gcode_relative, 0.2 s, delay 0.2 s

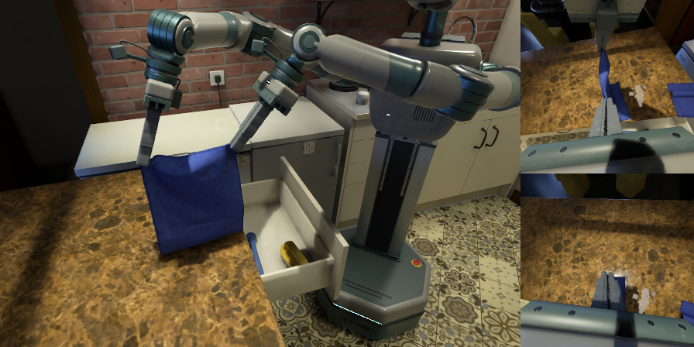R 863 -462 525, 41 -13 -90, -67 -72 -19, 3. L 720 -320 527, 47 -42 -77, -70 -71 -4, 2. Camera 1246 28 859, -73 -40 -55, -47 88 -1

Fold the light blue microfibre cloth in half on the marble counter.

T1 G91 G1 X20.4 Y20.8 Z-32.1 A1.7 B-2.0 C0.1 S0.0
T2 G91 G1 X20.5 Y20.4 Z-31.4 A1.7 B-0.5 C0.7 S0.0
